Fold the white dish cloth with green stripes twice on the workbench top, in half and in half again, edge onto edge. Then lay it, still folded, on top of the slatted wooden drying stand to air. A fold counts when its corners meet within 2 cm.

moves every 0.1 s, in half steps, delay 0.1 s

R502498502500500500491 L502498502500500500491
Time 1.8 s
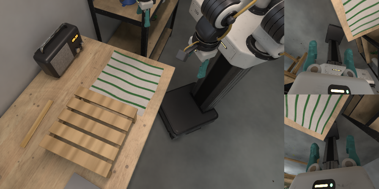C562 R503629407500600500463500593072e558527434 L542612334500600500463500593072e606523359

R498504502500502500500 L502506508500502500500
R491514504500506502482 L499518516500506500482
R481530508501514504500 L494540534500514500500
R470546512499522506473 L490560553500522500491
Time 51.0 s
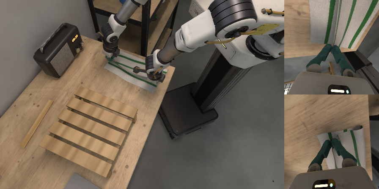C562 R461684397487598512550496587001e522579409 L519685364515596526548470583001e552569337

R487518476 L482516471
R490516478 L485516472
R493512483 L490512480
R496508489 L493508485
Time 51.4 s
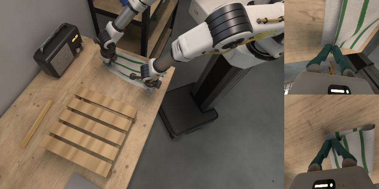C562 R458688392487598513550496587001e522586408 L516688358516595527548469582001e552574334

R499504494
hold
L502498500
hold
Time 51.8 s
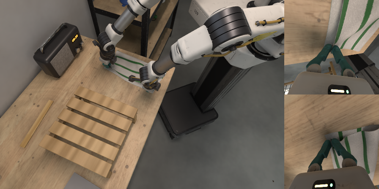C562 R458689391487598512550496587001e522588408 L515689357516595527548469582001e552575334

hold
hold
hold
hold
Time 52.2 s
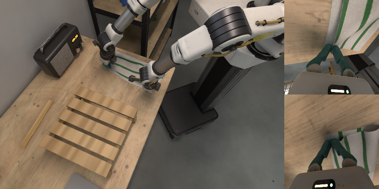C562 R457689391487598512550496587001e522587408 L515689357516595526547469582001e552575334

hold
hold
hold
hold
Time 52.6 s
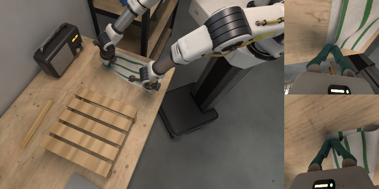C562 R457689391487598512550496587001e522587408 L515689357516595526547469582001e552575334

hold
hold
hold
hold
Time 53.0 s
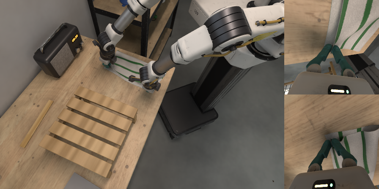C562 R457689391487598512550496587001e522587408 L515689357516595526547469582001e552575334

hold
hold
hold
hold
hold
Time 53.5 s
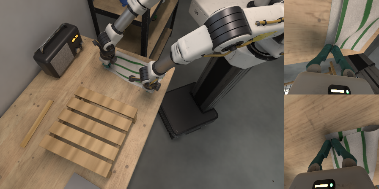C562 R457689391487598512550496587001e522588408 L515689357516595526547469582001e552575334

hold
hold
hold
hold
hold
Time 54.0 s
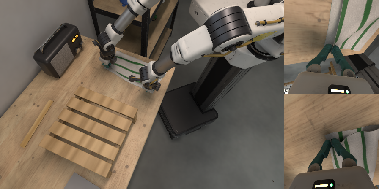C562 R457689391487598512550496587001e522588408 L515689357516595526547469582001e552575334

hold
hold
hold
hold
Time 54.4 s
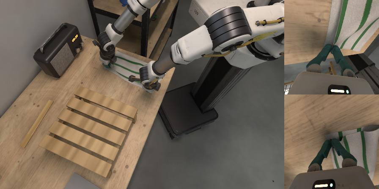C562 R457689391487598512550496587001e522587408 L515689357516595526547469582001e552575334

hold
hold
hold
hold
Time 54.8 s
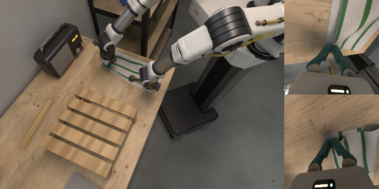C562 R457689391487598512550496587001e522587408 L515689357516595526547469582001e552575334

hold
hold
hold
hold
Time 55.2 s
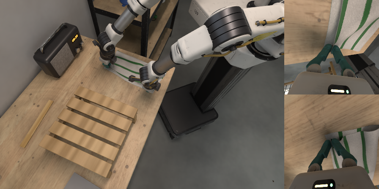C562 R457689391487598512550496587001e522587408 L515689357516595526547469582001e552575334

hold
hold
hold
hold
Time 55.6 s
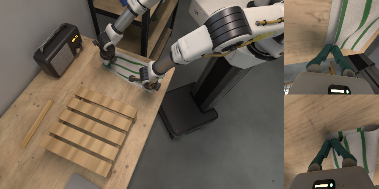C562 R457689391487598512550496587001e522587408 L515689357516595526547469582001e552575334

hold
hold
hold
hold
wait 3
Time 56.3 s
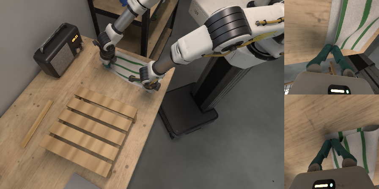C562 R457689391487598512550496587001e522587408 L515689357516595527547469582001e552575334

hold
hold
hold
hold
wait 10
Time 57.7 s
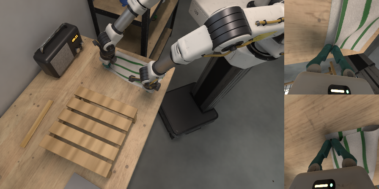C562 R457689391487598512550496587001e522587408 L515689357516595526547469582001e552575334

hold
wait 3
R500500498 L500500498
R499502494 L499502496
R497504493 L499504496
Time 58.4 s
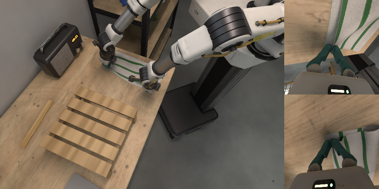C562 R457689391487598512550496587001e522589408 L515689357516595527547469582001e552575334

R497504493500502500524 L499504496500502500525
hold
R502498500500500500500
hold
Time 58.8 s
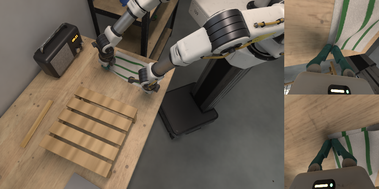C562 R456690390487598513551496586001e521591408 L514690356516595526548469582001e552576334

hold
hold
hold
hold
R504484499 L500484498
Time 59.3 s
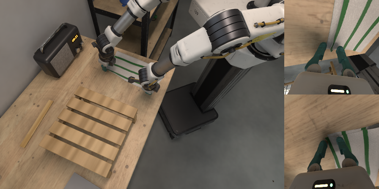C562 R456690390487598513550496586025e521591408 L514690356516595526548469582026e552576334

R506466499 L499466494
R508446498500496500500 L501446484
R512438500500490498500 L505438475
R515450505500480498500 L518446464
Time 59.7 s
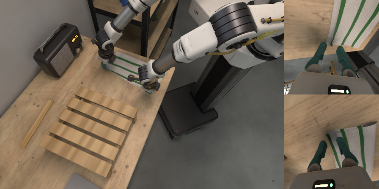C562 R457681389487598512548496588025e523581407 L514681353516595526548469582026e555569332

R516470511499472496500 L528462456
R515484515499466494500 L537474448e532478463
R516490517501462494509 L540480445
R518494519501462494500 L543484447
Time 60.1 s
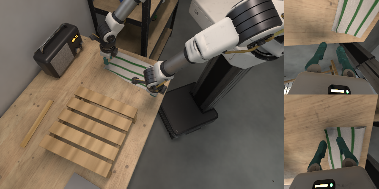C562 R460677392487599509526495596025e522574410 L521675343515595526548469582026e561563326

R518496521499462494500 L543484447
R518494521499462494500 L543484447
R518494519499462496500 L540484445
R518496519499462496500 L542484445
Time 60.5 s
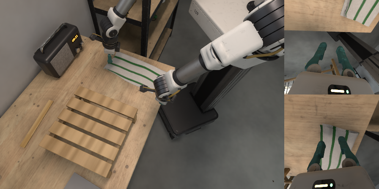C562 R464676396489599505499495600034e521569415 L529672332515595526548469582026e568559321

R516496519499462494500 L542484445
R516496519499462494500 L541484447
R516496521499462494500 L540486445
R518500521499462494500 L543488447
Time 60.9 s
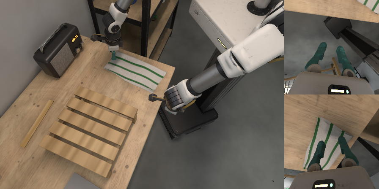C562 R466676399492600502472496596034e520566420 L537669321516595527548469582026e575555316

R518502521499462494500 L542492445
R518504519499460494500 L542494445
R516506519499462494500 L540496445
R518510519499462494500 L541496447
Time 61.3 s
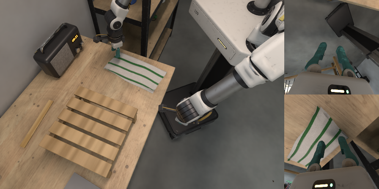C562 R470677403495600499447498585034e519565426 L546668309516595527548469582026e581554313

R518510521499462496500 L541496447
R518508521499462496500 L543496447
R518506519499462494500 L541498447
R516506519501462494500e492508530 L541498447
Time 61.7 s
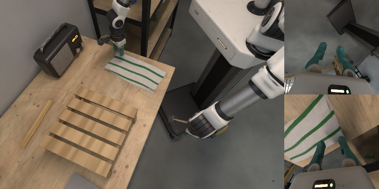C562 R473679407499600498426501568034e517565431 L554667298516595527548469582026e587555309

R516508519499466496506 L538496452
R513506516499474496500 L528496464
R508504511500482498500 L520498478500500500500
L512498490
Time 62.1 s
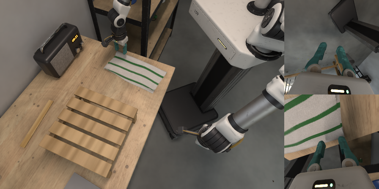C562 R475680409502600498414503552039e516566435 L560667291516595527548469582026e590556307

R503500504
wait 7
R501498504 L501498504
hold
hold
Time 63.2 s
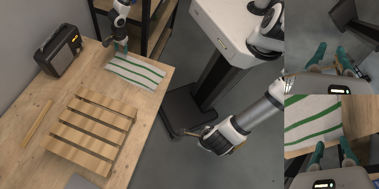C562 R475680410502600498414503551040e516566435 L560667290516595527548469582026e591556307

L500498502
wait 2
R502510502
R503522504
R503532507
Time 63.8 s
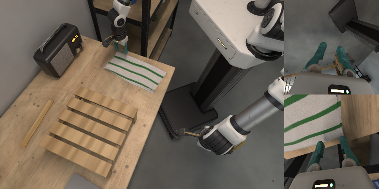C562 R475682410502600498414503551040e515568435 L560667290516595527548469582026e591556307

R506532509
R509528513
R511520514
R511514516
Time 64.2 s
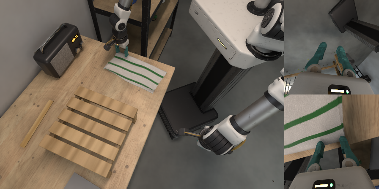C562 R476688412502600499414503551040e514572435 L560667290516595527548469582026e591556307

R509512517
R509512515
R506510511
R505508507
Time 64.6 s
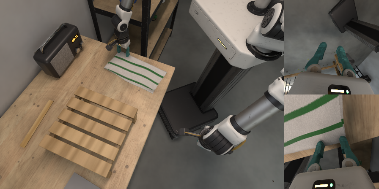C562 R478691414502600498414503551040e514573436 L560667290516595527548469582026e591556307

hold
R503502504
hold
hold
